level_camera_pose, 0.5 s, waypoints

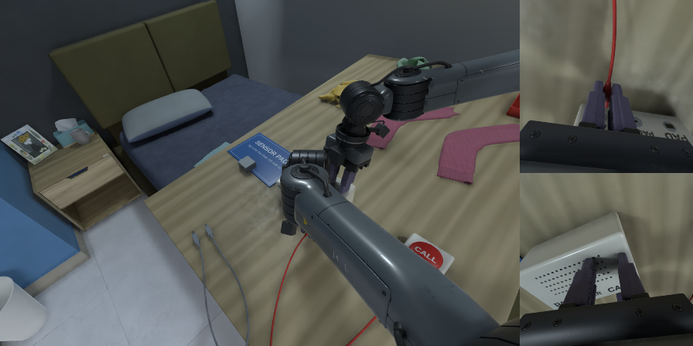R 128 460 399, -16 98 -11, 56 0 -83, 32. L 44 519 312, 1 100 0, -73 0 69, 12. Base. Camera 559, -11 70 71, 99 15 0
R532615350484598489556500417032 L511630328501600500427500569012 B500500500

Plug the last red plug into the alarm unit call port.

R532617350484598489557500418032 L513630329501600501428500570000
